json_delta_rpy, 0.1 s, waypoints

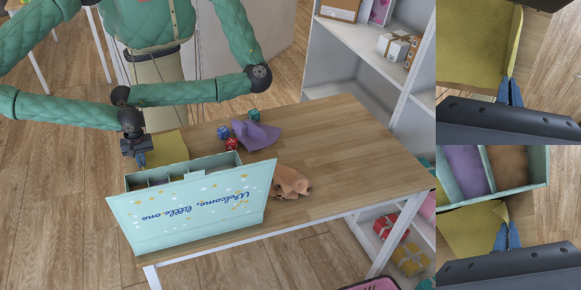R 548 -262 46, 0 0 -100, -16 -99 0, 4. L 412 -252 50, 0 1 -100, -15 -99 -1, 3. Base. Camera 1492 -335 962, -67 28 -68, 42 91 -4

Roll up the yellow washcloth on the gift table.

{"right": {"position": {"x": -0.9, "y": -7.3, "z": -6.3}, "rotation": {"roll": -0.2, "pitch": -0.2, "yaw": -0.2}, "grip": 0.00}, "left": {"position": {"x": -1.5, "y": -8.5, "z": -7.3}, "rotation": {"roll": -0.2, "pitch": 0.3, "yaw": 0.6}, "grip": 0.00}, "base": {"forward": 0.1, "left": 0.1, "turn_left": 0.0}}
